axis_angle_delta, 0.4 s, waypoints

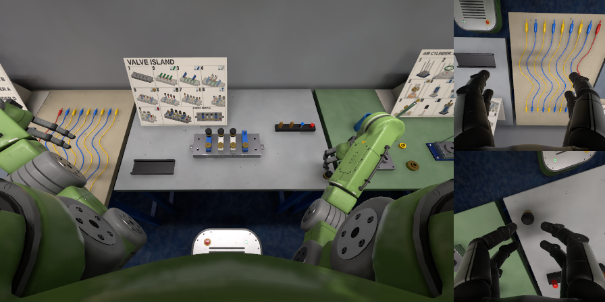R 396 -428 77, 0 1 -100, 26 97 1, 38, tips 18 -27 147, 18 27 147, -18 27 147, -18 -26 147. L 402 575 252, 0 0 -100, 0 100 0, 126, tips 18 74 147, 18 -74 147, -18 -74 147, -18 74 147. Base. Head 0 62. Camera 97 0 760, 47 0 -88, 0 -100 0

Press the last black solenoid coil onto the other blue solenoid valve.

right position: -0.2 -0.4 -1.0; rotation: -1.00 -0.07 -0.05 0.5; gripper: 3.8; thumb: 0.0 0.0 0.0; index: 0.0 0.0 0.0; middle: 0.0 0.0 0.0; ring: 0.0 0.0 0.0
left position: 0.0 0.0 0.0; rotation: -0.42 0.91 0.01 0.1
base: 0.0 0.0 0.0
head: 0.0 -0.1
